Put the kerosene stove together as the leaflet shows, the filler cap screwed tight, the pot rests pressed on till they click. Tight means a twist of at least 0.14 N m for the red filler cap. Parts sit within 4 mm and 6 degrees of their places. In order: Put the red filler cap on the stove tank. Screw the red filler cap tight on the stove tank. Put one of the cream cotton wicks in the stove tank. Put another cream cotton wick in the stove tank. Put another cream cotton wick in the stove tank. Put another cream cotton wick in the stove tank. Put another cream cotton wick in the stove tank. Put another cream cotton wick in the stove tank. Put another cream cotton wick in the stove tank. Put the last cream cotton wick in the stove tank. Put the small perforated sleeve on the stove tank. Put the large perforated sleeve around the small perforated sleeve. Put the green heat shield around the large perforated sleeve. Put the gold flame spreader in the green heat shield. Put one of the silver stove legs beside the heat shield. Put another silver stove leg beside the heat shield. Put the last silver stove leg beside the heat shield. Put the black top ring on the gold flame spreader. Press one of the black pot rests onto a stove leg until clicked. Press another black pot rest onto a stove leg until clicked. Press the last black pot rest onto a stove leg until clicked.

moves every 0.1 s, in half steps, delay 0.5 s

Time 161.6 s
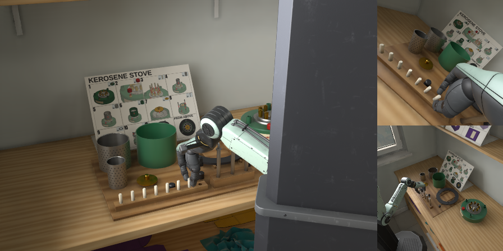C524 R500670525500600500451500587007t519537648i521575650m508552589r486548579e586634451

Rt500503500i501494500
Rt500503500i501494500
Rt500501500i500497499
Rt501505498i501494497m500500498r500501498
Rt501510497i501491496m500499496r500500496
hold
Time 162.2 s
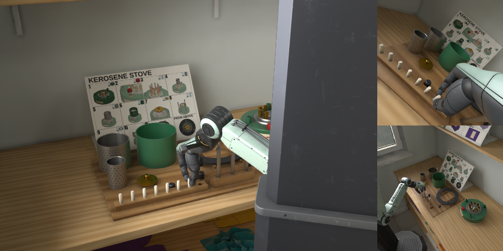C524 R500670526500600500451500587001t519541648i521570650m508552589r486548579e586634451

R500496500m500500496r500500497
R500480500t502509497m500500496r500500497
R503460503m500500496r500500497
R512444518500504500500m500500496r500501497
R523436538500506500500m500500496r500501497
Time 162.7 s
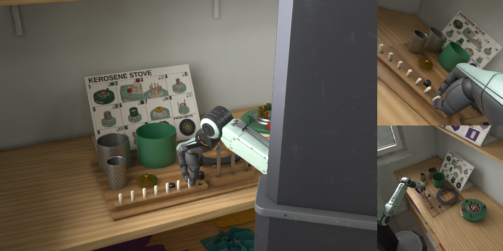C524 R500670526500600500451500587000t519542648i522566650m508552587r486549577e586634451

R535436558500510500500
R542440571500512500500m500501497r500501497
R546442577499512497500
R548442578499512497500
R546444577501514498500m500501499r500502499
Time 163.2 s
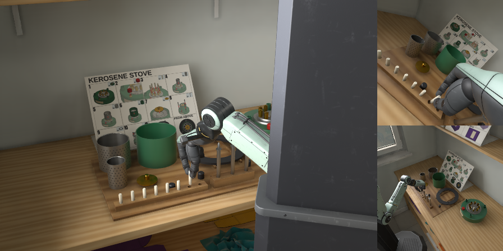C524 R502662527500600500453500588000t519543648i522566650m508552581r486549572e584635453

R548448578501514498500
R551456581501514498500
R552466584501514498500
R555480587501516498500
R556488590503516499500
